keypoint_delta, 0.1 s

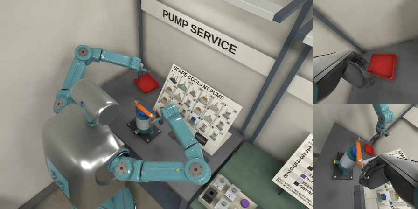R 45 1026 763, 1 100 -1, -19 1 98, 9, tips 15 34 124, 24 58 125, 7 58 125. L -83 1086 1171, 0 100 0, -7 0 -100, 38, tips 15 -20 124, 23 -74 125, 6 -73 125. Base. Camera 1240, 2 76 65, 100 -3 0

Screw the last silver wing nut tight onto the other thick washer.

R471479532499501511498501492t501511497i499494498m500495497 L500500500500500496500500505t500500500i500500500m500500500
